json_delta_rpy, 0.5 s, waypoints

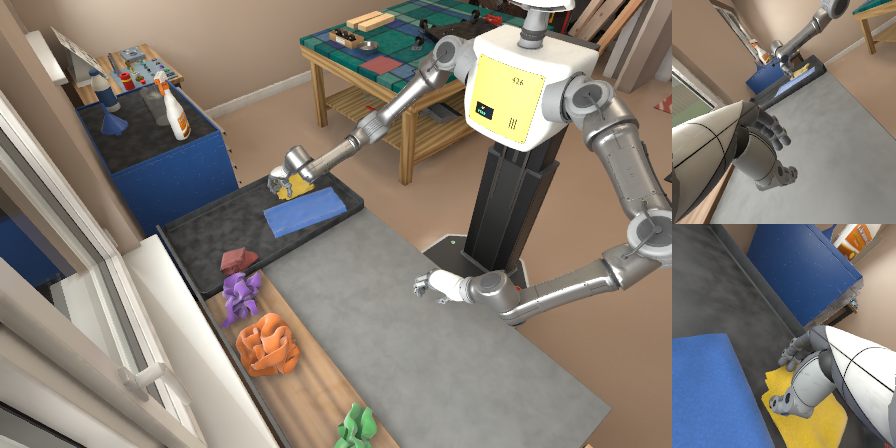R 662 -540 22, -5 -2 -100, 39 -92 0, 48, tips 13 19 134, 25 83 135, 6 82 135, -11 83 132. L 590 217 100, 7 -25 -96, -26 93 -26, 35, tips 14 -25 134, 24 -76 135, 6 -77 135, -11 -77 132. Base. Camera 1134 607 1061, -37 -59 -72, -81 59 -7

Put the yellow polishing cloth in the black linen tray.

{"right": {"position": {"x": 0.2, "y": 0.2, "z": -3.5}, "thumb": {"thumb_x": -0.3, "thumb_y": 0.5, "thumb_z": -0.5}, "middle": {"middle_x": 0.0, "middle_y": 1.0, "middle_z": 0.0}, "ring": {"ring_x": 0.0, "ring_y": 0.2, "ring_z": 0.0}}, "left": {"position": {"x": 0.1, "y": -0.1, "z": -0.1}, "rotation": {"roll": -0.1, "pitch": 0.0, "yaw": 0.0}, "grip": 0.34, "thumb": {"thumb_x": 0.1, "thumb_y": 0.7, "thumb_z": 0.3}, "index": {"index_x": 0.2, "index_y": -0.1, "index_z": 0.4}, "middle": {"middle_x": -0.1, "middle_y": -0.3, "middle_z": 0.3}, "ring": {"ring_x": 0.0, "ring_y": -0.2, "ring_z": 0.0}}, "base": {"forward": -0.1, "left": 0.0, "turn_left": 0.0}}
